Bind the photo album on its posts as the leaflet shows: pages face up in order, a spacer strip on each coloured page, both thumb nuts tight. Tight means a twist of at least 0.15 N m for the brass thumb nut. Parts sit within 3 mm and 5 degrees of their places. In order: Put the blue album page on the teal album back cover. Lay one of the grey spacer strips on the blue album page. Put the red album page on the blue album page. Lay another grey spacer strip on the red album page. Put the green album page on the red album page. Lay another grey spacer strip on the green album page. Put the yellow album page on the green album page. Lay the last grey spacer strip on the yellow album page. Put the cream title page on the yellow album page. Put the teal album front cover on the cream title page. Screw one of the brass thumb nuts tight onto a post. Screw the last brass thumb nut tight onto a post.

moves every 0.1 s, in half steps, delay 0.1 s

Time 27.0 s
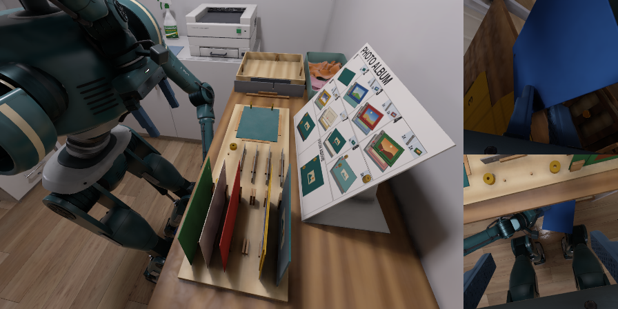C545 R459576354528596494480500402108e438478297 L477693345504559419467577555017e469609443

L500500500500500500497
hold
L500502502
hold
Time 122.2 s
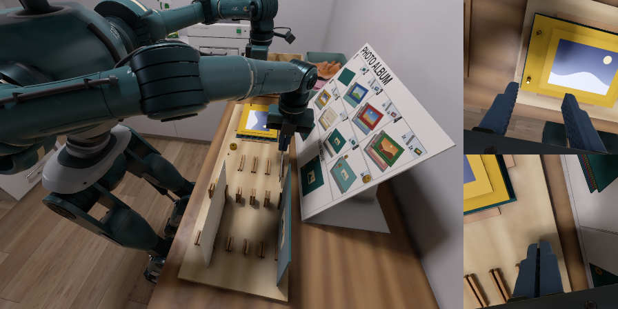C545 R535607360499600503597502475002e480533314 L522586418500600498479498402050e480543480

R476476508522546514500 L493496470486500502495
R474476512525552518500 L488494460481500503500
R474474512527556519500 L484492447475500506495
R476472510529556519500 L480492436468500507500
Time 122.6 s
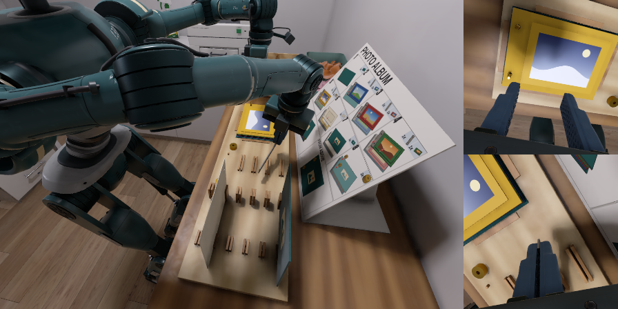C545 R530602362492598521582518445002e479530306 L520585411497599486479486403044e480544480

R474470510529556519500 L475490429465500507500
R476470512527556519500e483480443 L473490425462500508500
R478470511527556519500 L474488423460500508495e497506504
R480470509527556520500 L473486425460500508500
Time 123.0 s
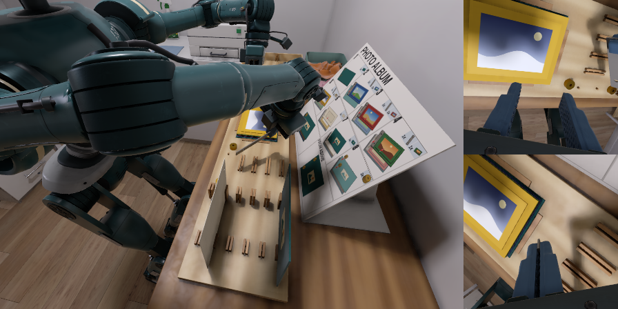C545 R525596365493590544550541423002e476527293 L515583396492592461481461410040e480546480

R480472509529556521500 L475482429462500508500
R482474509527556519500 L477486438467502507500
R485476506526554516500 L484488447471500506497
R487476504522544514500 L487492455477500504500
